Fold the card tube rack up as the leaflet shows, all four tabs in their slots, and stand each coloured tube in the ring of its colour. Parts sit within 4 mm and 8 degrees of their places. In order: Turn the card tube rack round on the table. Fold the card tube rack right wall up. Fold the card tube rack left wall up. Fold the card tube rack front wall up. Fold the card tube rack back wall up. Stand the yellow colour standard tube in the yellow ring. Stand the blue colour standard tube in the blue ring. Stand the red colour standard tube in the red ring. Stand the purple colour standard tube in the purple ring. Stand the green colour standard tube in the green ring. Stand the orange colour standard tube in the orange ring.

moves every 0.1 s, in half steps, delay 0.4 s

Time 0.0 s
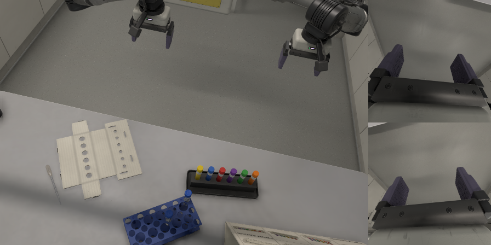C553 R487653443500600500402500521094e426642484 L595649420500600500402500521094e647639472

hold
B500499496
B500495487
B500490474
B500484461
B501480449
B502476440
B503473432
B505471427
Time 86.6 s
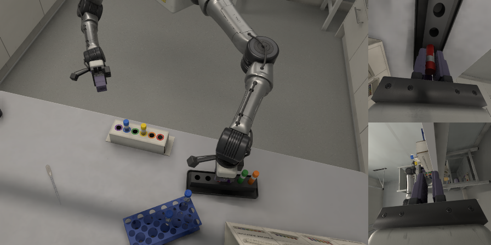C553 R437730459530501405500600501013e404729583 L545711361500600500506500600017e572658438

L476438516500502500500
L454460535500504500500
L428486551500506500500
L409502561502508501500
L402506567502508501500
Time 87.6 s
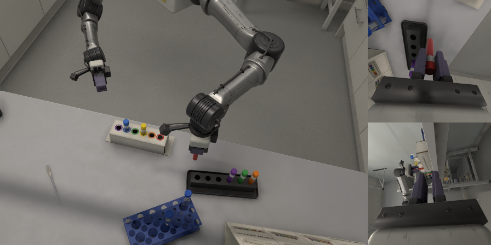C553 R437730459530501405500600501013e404729583 L523695377501600499513501599017e575654440

L442502544
L464502526502504501500
L485502511
hold
hold
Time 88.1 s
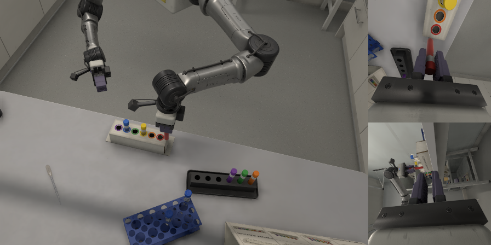C553 R437730459530501405500600501013e404729583 L500695394500600499519501598017e570655437

hold
L498512499
L498526499
L500540500500502500500
L500546500
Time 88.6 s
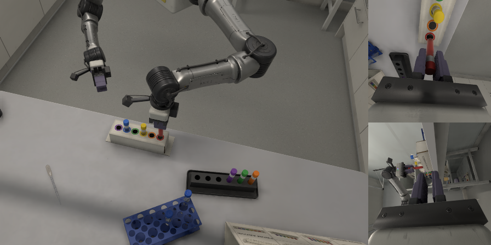C553 R437730459530501405500600501013e404729583 L497695396500600499520501598017e568656436

L499550502
L499550502
L502540501
L502526501500500500515
L500514500
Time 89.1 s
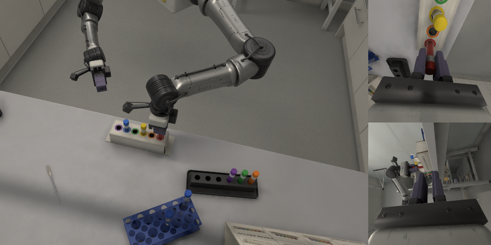C553 R437730459530501405500600501013e404729583 L497704396500600500521500598017e568658437

hold
hold
hold
hold
L501496498
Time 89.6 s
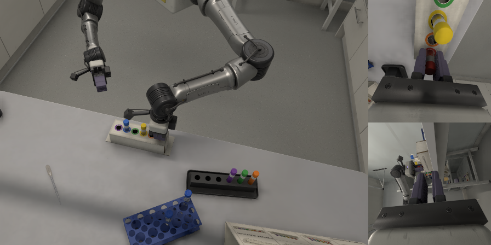C553 R437730459530501405500600501013e404729583 L497712396500600500521500598017e568659437

L501482498
L503464499500500500506
L505444498
L514436493
L542454476500496500500
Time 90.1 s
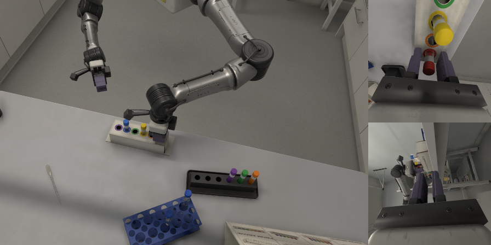C553 R437730459530501405500600501013e404729583 L497712396500600500521500598032e568660437

L576480459500494500500
L598496449502492501500
L606500443500492500500
L611500439500492500500
L611500437500492500500
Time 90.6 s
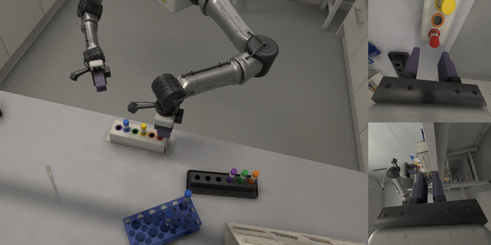C553 R437730459530501405500600501013e404729583 L504699392500600499519501598038e570656438

L608502435498492499500
L605500436498492499500
L593502440500494500500
L577506447501496498500
L552504461499496497500
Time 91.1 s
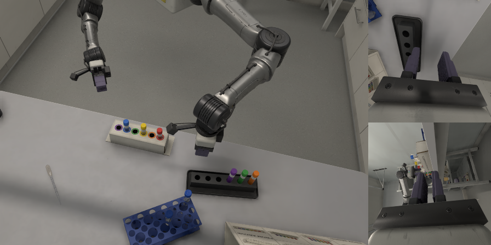C553 R437730459530501405500600501013e404729583 L533699376499600500512500599038e579652443

L531500476
L515500489
hold
hold
hold
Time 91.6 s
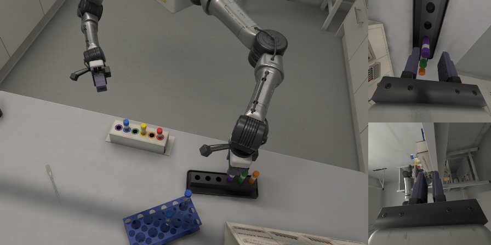C553 R437730459530501405500600501013e404729583 L553699363500600500507500600038e577653441

L496512499500500500496
L495524496
L495538496
L497548497
L498542499500500500496
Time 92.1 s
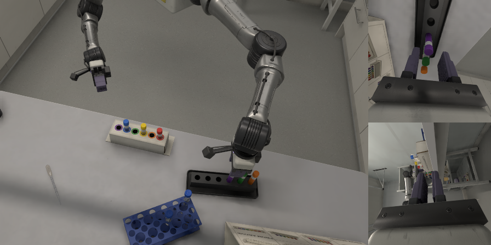C553 R437730459530501405500600501013e404729583 L555700362500600500507500600038e576654441

L500528500
L500512500500498500496
hold
L500500500500500500496
hold
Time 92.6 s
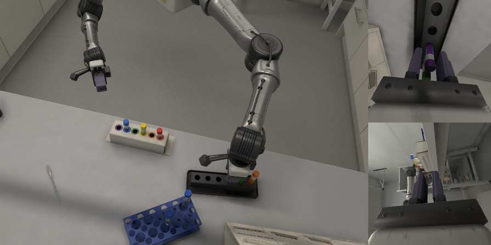C553 R437730459530501405500600501013e404729583 L554710361500600500507500600030e575656440

L500500500500500500496
hold
L501500498500500500496
hold
L500500500498500499496
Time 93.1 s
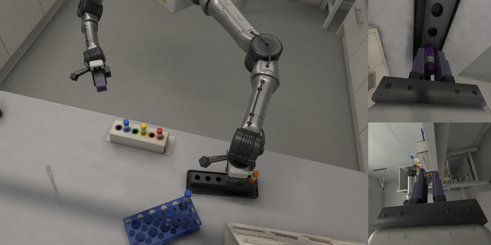C553 R437730459530501405500600501013e404729583 L554711361500600500506500600018e574657440

L500496500
L500482500
L500462500
L498440499
L493424501
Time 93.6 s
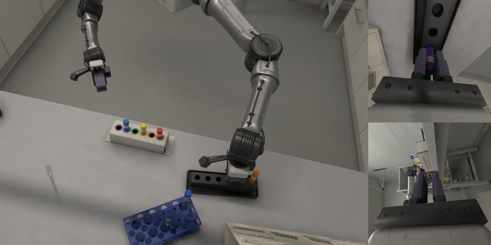C553 R437730459530501405500600501013e404729583 L554711361500600500506500600017e574657440

L468432515502502501500
L438450531502504501500
L410470542500504500500
L395482547500504500500
L388484548502506501500e487500490
